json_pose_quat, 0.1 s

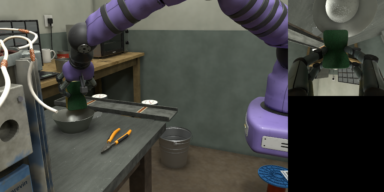R 711 176 128, 54 -47 -70, 65 76 0, 38, tips 18 -27 147, 18 27 147, -18 29 147, -18 -30 147. Camera 162 848 348, 39 -88 -29, -92 -40 -1
{"arm": {"position": [0.711, 0.176, 0.128], "rotation": [0.365, 0.320, 0.864, -0.135], "gripper": 0.038, "thumb": [0.018, -0.027, 0.147], "index": [0.018, 0.027, 0.147], "middle": [-0.018, 0.029, 0.147], "ring": [-0.018, -0.030, 0.147]}}

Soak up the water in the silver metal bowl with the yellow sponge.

{"arm": {"position": [0.717, 0.147, 0.137], "rotation": [0.346, 0.419, 0.820, -0.178], "gripper": 0.024, "thumb": [0.018, -0.023, 0.146], "index": [0.018, 0.021, 0.146], "middle": [-0.018, 0.024, 0.146], "ring": [-0.018, -0.026, 0.146]}}
